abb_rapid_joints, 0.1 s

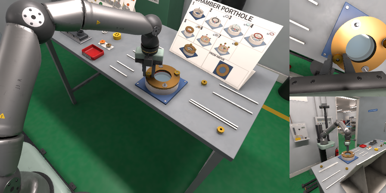R joints -33 51 -50 78 40 69 127, 649 46 71, 0 0 -100, 54 -84 0, 26. Torso joints 506. Base. Camera 174 -328 621, 50 41 -76, 66 -75 2
MoveAbsJ [-33.2,51.0,-50.3,78.4,39.9,68.7,126.8], vmax, fine, tool0;
g_MoveTo 26.1;
Set_torso [506.3];
Set_base [0.0,0.0,0.0];

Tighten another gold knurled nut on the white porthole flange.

MoveAbsJ [-31.5,49.6,-46.7,78.5,37.0,67.3,112.5], vmax, fine, tool0;
g_MoveTo 34.3;
